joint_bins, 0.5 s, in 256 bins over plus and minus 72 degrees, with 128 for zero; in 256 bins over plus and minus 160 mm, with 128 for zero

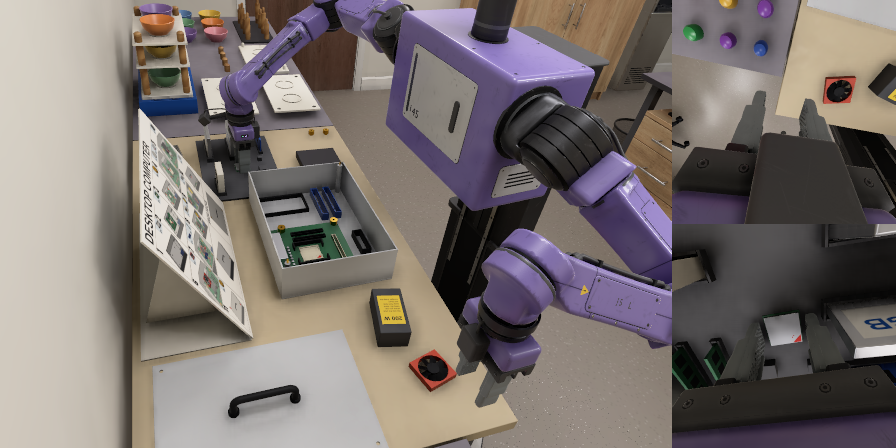R joints 47 89 104 111 -81 -75 -132, 383 -435 19, 0 0 -100, -5 -100 0, 46. L joints 138 130 51 140 -51 -145 71, 280 420 170, 0 0 -100, -7 -100 0, 40. Torso joints 786. Base. Camera 652 685 740, -35 -70 -62, -92 39 8

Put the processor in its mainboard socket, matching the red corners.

128 128 128 128 128 127 128 108 128 128 128 128 128 128 128 108 128 128 128 128
